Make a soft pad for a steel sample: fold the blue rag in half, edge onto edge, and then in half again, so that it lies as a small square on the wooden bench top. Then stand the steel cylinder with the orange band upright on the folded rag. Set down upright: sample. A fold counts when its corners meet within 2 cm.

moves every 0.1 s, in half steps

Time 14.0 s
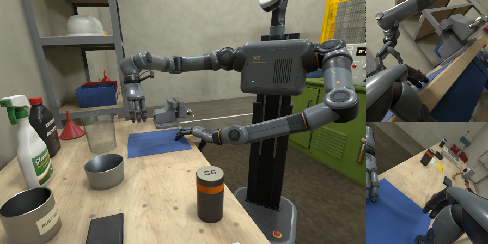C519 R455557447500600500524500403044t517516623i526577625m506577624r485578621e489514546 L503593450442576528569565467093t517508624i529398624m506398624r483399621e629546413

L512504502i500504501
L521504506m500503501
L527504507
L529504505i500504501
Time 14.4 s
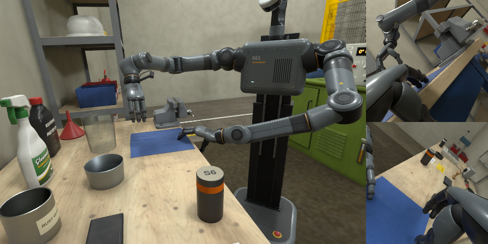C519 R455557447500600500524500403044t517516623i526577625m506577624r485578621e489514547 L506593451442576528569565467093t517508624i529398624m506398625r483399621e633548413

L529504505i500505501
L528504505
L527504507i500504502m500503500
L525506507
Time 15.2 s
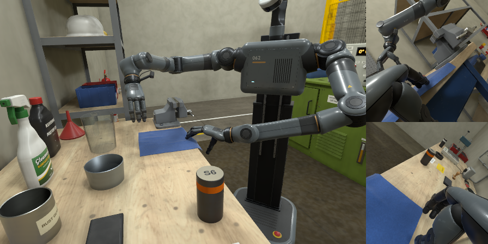C519 R455557447500600500524500403044t517516623i526577625m506577624r485578621e489514546 L514593453442576528569565467091t517508624i528403626m506398624r483399621e641550412

Lm500505500
Li500496498
hold
hold
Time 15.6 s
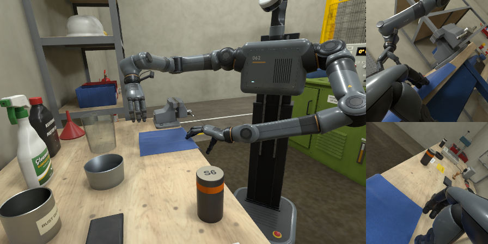C519 R455557447500600500524500403044t517516623i526577625m506577624r485578621e489514546 L514593453442576528569565467090t517508624i528403626m506399624r483399621e641550412

R500516500 L500494502501500504500t500498500m500506501r500502500
R502534500 L497488504506500511500t500493500i500501499m500510501r501507500
R502554500 L494486513509500518500t500488500i500506498m500513500r501512500
R502564500498502502500 L487490524512500525500t500489500m500512500r501512500
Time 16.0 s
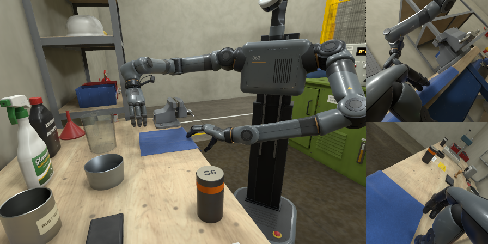C519 R455564447500600500525500403044t517516623i526577625m506577624r485578621e490517547 L513591454436570531564571470076t517500624i528407627m506409625r483406621e642553414

R502566500 L484494530513500529500t500489500m500512500r501512500
R502558500500502500500 L484494532515500529500t500489500i500504499m500505500r501512500
R500546500500502500500 L485496526513498527500t499491500i499510500m500505500r500505500
R500534500 L485498516510498522500t499497500i499511500m500503500r500504500
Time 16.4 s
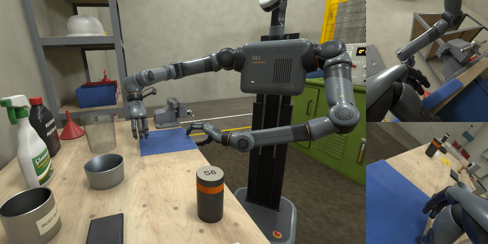C519 R455577447500600499523499403044t517516623i526577625m506577624r485578621e491522547 L510589460423552537547585477054t517487624i527414625m506419625r484420621e641562423

R502526500 L482498509506500513500t500498500i500505500m500503500r500502500
R502524500 L479498504t500501500m500501500
R500524500 L478500498t501494499i500502500m500502500
R500522500 L479500494t500499500m500501500
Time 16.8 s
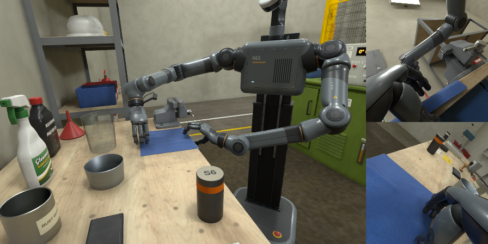C519 R455582447500600499523499403044t517516623i526577625m506577624r485578621e491525546 L505589461420547538542588479048t517485624i527420625m506422625r485421621e636563426

R500514500 L487500495t500496500i500503500m500502500
Lt500501500i500501500m500499500
Lt500501500m500499500
hold
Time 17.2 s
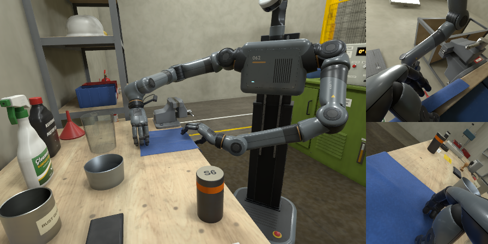C519 R455583447500600499523499403044t517516623i526577625m506577624r485578621e491525546 L503589461420547538542588480045t517484624i526423625m506422625r485422621e634562426

hold
Ri500501499
R500506502
R500508502m500501500
R500510500t500499500
Ri500500501m500501501
Rt501499501
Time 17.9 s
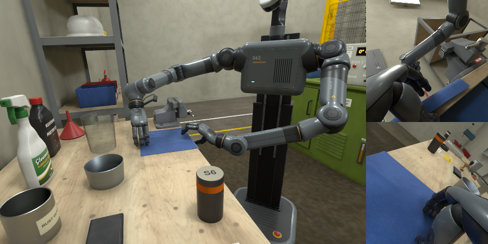C519 R455583446499600499523499403045t517516623i526577625m506577624r485578621e491525546 L504589461420547538542588479046t517484624i526423625m506422625r485422621e634562426

R500510502
hold
R502510498t500505500i499494500m500495500r500495500 L500498498t500495500i500505500m500505500r500505500
R503512492 L500496498
R502512490t500506500i499494500m500495500r500495500 L502494498t500495500i500505500m500505500r500505500
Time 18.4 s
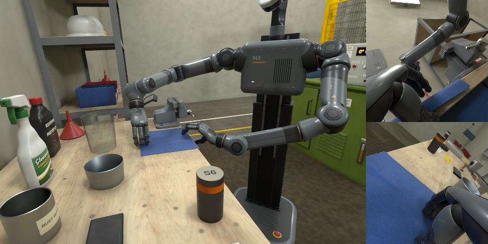C519 R455583446499600499523499403041t516516624i526574625m506574625r485574621e491526546 L504589461420547538542588479039t517481624i526426625m506426625r485425621e634562426

R501512492i499494500m500495500r500495500 L502492498t500496500i500505500m500505500r500505500
R501512492t500506500i499494500m500495500r500495500 L503494496t500496500i500505500m500505500r500505500
R501512492t501507500i499494500m500495500r500495500 L501494496t500496500i500505500m500505500r500505500
R501512494t501508499i499494499m500495500r500494500 L503494496t500496500i500505500m500505500r500505500
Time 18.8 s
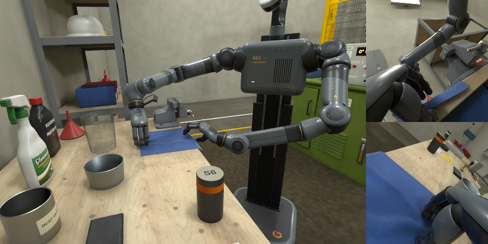C519 R456583444499600499523499403032t516519624i525567625m506567625r486568621e491526544 L505587460420547538542588479028t517476624i525432625m506431625r485431621e635562425

R501512494t501508499i499494500m500495500r500494500 L503492496t500495500i500505500m500505500r500505500
R503512492t501508499i499494500m500495500r500494500 L503494496t500495500i500505500m500505500r500505500
R503510492t500507500i500495500m500495500r501494500 L502494498t500495500i500505500m500505500r500505500
R501510494t500506500i499495500m500495500r501494500 L502494498t500495500i500505500m500505500r500505500
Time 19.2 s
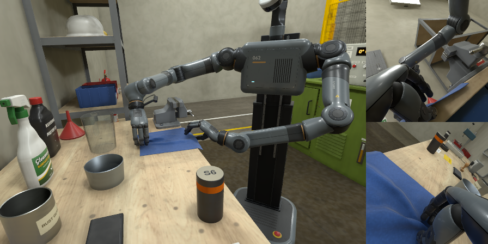C519 R456583443500600499523499403019t517525624i525559625m506561624r486561621e491527543 L506585460420547538542588479017t517471624i525438625m506438625r486437621e637562424

R501510494t500506500i500495500m500495500r501494500 L502492498t500495500i500505500m500505500r500505500
Rt500508500i499495500m500495500r501494500 Lt500495500i499505500m500505500r500505500
Rt500508500i499494500m500495500r501494500 L500498498t500495500i499505500m500505500r500506500
R500512498t501509499i499494499m500495500r501494499 Lt500495500i499506500m500505500r501506500
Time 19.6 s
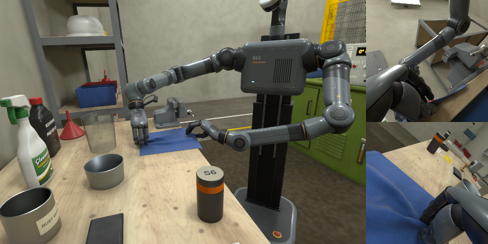C519 R456583442499600500523500403010t516528625i524554625m506555625r487553621e491527543 L506584460420547538542588479005t517465624i524444625m506444625r487444621e638562424

Rt501510499i499494499m500495500r501494499 Lt500495500i499506500m500506500r501506500
Rt501510499m500495500 Lt500494500i499506499m500506500r501506500
Rt501509499m500495500r500498500 Lt500494500i500506499m500506500r500505500
Rt500510499 Lt500492499
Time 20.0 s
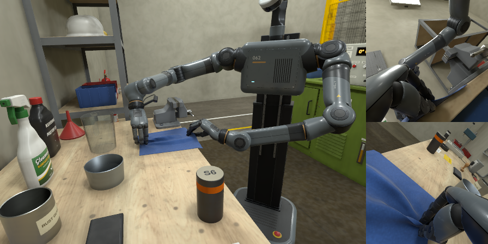C519 R456583442499600500523500403000t516533625i524549624m506549625r487547621e491527542 L506584460420547538542588479000t517462625i524448625m506450626r487451622e638562424

Lt501489496i499508497m500504498
Rt502518494i499493497m500496497 Lt503475490i499514494m500508495
Rt504531487i499485493m500492495 Lt505463482i498521490m500511493
Rt506539481i498480490m500489494 Lt506460481i498521490m500511494
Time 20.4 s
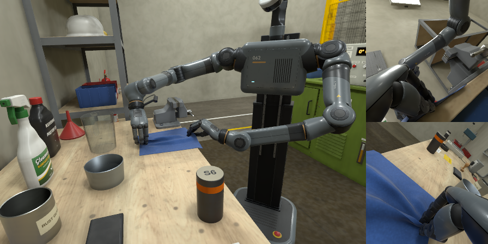C519 R456583442499600499523500403000t516536625i524549624m506548625r487547621e491527542 L506584460420547538542588479000t516462625i524450625m506452625r487452621e638562424

hold
hold
L497502495i498522489
hold
L496502497
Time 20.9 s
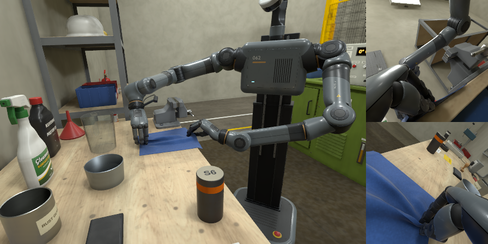C519 R456583442499600499523499403000t516536625i524549624m506548625r487547621e491527542 L506584460420547538542588479000t516461625i524449625m506452625r487452621e638562424

hold
hold
R500500498 L498490498499500496500
R500488498 L496476499496500489500
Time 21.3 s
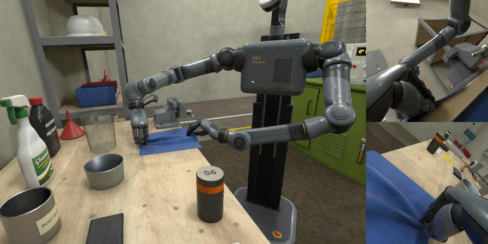C519 R456583442500600500523500403000t516537625i524549624m506548625r487547621e491527543 L506583459421549538544587479000t516461625i524449625m506452625r487452621e638561423

R500466498e495478505 L496460497491500480500
R498448498 L498446498488500475500
R493436495498500500500 L496436491485504473500
R488430490498498500500 L490432480485506473500
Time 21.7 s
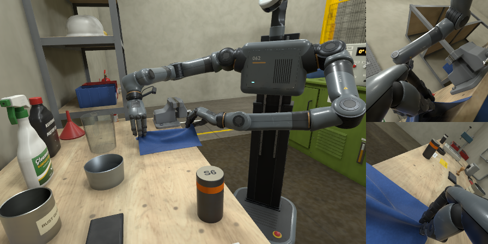C519 R455571441500600498523499403000t516537625i524549624m506548625r487547621e489523543 L505571458433566533559575470000t516460625i524449625m506452625r487452621e637553415

R479432484498498498500 L482436468485508473500
R476434477498496498500 L479440461485510473500
R482442468498496500500 L484446452488510475500
R494450458498498500500 L494452444491506482500
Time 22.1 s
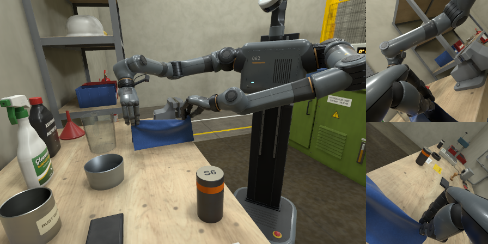C519 R451558435501600497525497403000t516537624i524549624m506548625r487547621e488520536 L502559449448580530569560460000t516460625i524449625m506452625r487452621e627518402

R504464446 L506462434494502491500
R514474435 L513472429
R519482428500500502500 L518480426
R520486426 L518484426
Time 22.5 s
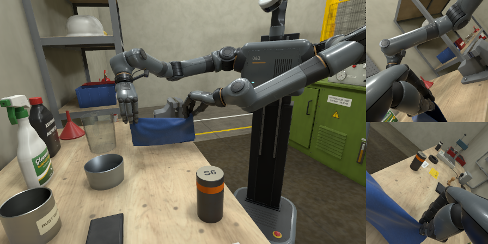C519 R454553421501600497526497403000t516537624i524549624m506548625r487547621e487521523 L505553433450582529570558459000t516460625i524449625m506452625r487452621e627499401

R517486428 L517486428
R517486432 L519486432e501460504
R515488444 L517488442e501468504
R512490456 L512490456e500484502
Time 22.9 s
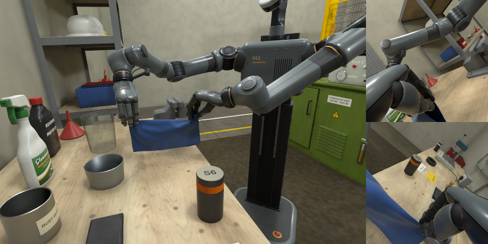C519 R457550407501600497525497403000t516537624i524549624m506548625r487547621e489520509 L508550420450582529570558459000t516460625i524449625m506452625r487452621e628491402

R509494475 L506496477e500496500
Le498500500
L500502500500500498500
hold
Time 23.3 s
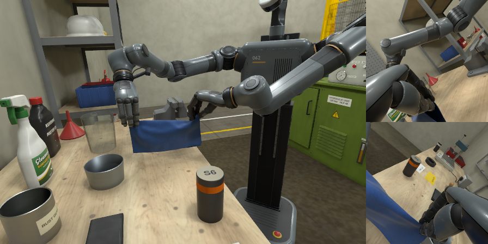C519 R458550405501600497525497403000t516537624i524549624m506548625r487547621e490519506 L509550418451582529571557459000t516460625i524449625m506452625r487452621e628490402

hold
hold
hold
L502498502
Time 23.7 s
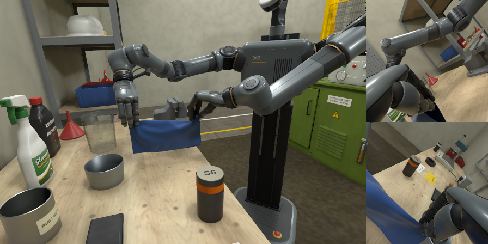C519 R458550405501600497525497403000t516537624i524549624m506548625r487547621e490519507 L509550418451582529571557459000t516460625i524449625m506452625r487452621e628490402

hold
L502498502
hold
R500500498
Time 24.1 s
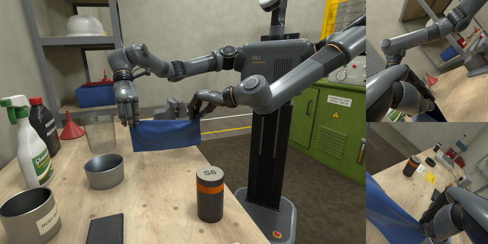C519 R458550405501600497525497403000t516537624i524549624m506548625r487547621e490519507 L509550418451582529571557459000t516460625i524449625m506452625r487452621e628490402

hold
hold
R499510506494500499500 L499514504500502500500
R497524514489500496500 L498530512498504498500
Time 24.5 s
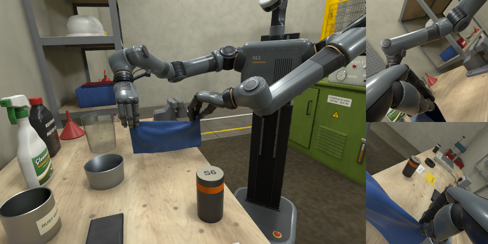C519 R458551406501600494525494403000t516537624i524549624m506548625r487547621e489520507 L509552419451582530570557458000t516460625i524449625m506452625r487452621e628491402

R494534523487500495500 L494538521498506498500
R490536531486500497500 L491536529498506498500
R491536537486500497500 L491534535498506498500
R491534539489500496500e498516553 L493532537
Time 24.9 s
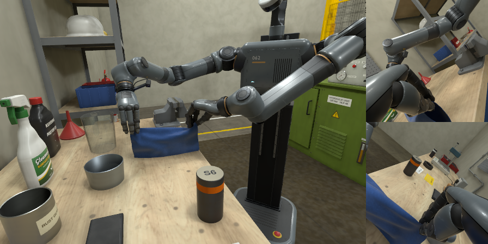C519 R456559412504599484525484405000t516537624i524549624m506548625r487547621e489526518 L507560425454583531570555454000t516460625i524449625m506452625r487452621e624495403

R491532539489500496500 L491532537498504500500
R491534539491500496500 L491532537498504498500
R491534539491500496500 L491532537498504498500
R489534539491500496500 L491534539498504500500
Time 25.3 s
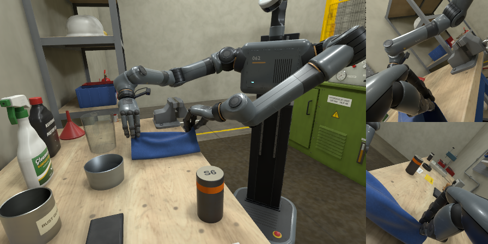C519 R454566420506597477525476406000t516537624i524549624m506548625r487547621e489529528 L505567433456584531569554452000t516460625i524449625m506452625r487452621e620500404

R489534537490500498500 L491534537498504500500
R491534537490500498500 L491532537500504498500
R491534537491500496500 L491530535500504498500
R491534539491500496500 L491532537498504500500
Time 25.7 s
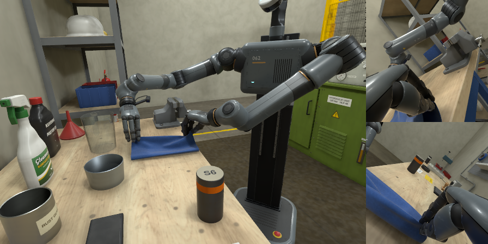C519 R452573428508595469524468408000t516537624i524549624m506548625r487547621e491533535 L503574441458585532568553449000t516460625i524449625m506452625r487452621e616505406

R491534539490500498500 L491532539498504500500
R491534539490500498500 L491532537498504498500
R491532539487500495500 L491530537498504498500
R491528537485498495500 L491528535498506498500
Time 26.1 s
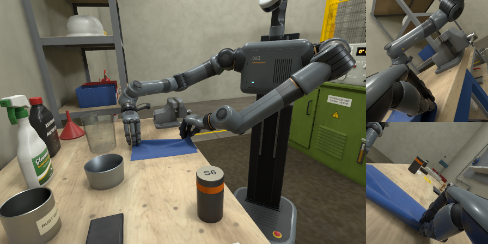C519 R450580437510591461523460411000t516537624i524549624m506548625r487547621e494538541 L501581449460586533567552446000t516460625i524449625m506452625r487452621e612510409

R493520527487500495500 L493520525498506498500
R495512515489500496500 L495510515498504498500
R499508508
R500506502498500500500 L501510504498502500500
